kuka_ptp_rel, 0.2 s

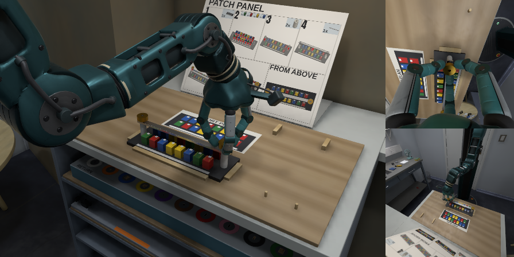R joints 38 15 89 -10 -65 -165, 426 -292 76, 0 0 -100, -62 79 0, 23, tips 0 -20 152, 17 10 152, -18 10 151. Torso joints 827. Base. Camera -178 -289 464, 86 9 -51, 10 -99 0

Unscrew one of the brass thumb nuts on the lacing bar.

PTP_REL {A1 -3.23, A2 2.23, A3 -3.02, A4 -14.10, A5 -7.09, A6 23.78}
GRIP(25.2)
SET_thumb({thumb_x 0.0, thumb_y -1.1, thumb_z 0.4})
SET_index({index_x 2.3, index_y 1.5, index_z 0.4})
SET_middle({middle_x -1.6, middle_y 1.6, middle_z 0.3})
